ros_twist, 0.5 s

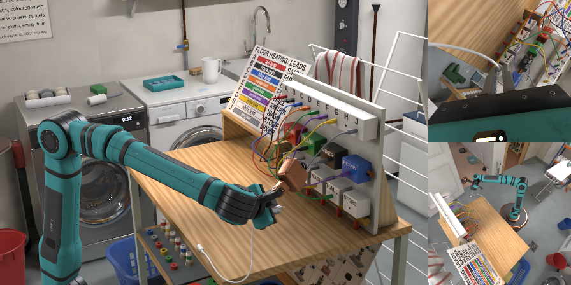R 530 -509 164, 82 35 -46, 10 70 71, 13. Camera -379 -1627 932, 50 78 -37, 83 -56 -4

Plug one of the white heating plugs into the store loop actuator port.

twist: {linear: {x: 0.194, y: 0.000, z: -0.102}, angular: {x: 0.11, y: -0.07, z: -0.09}}
gripper: {position: 0.000}
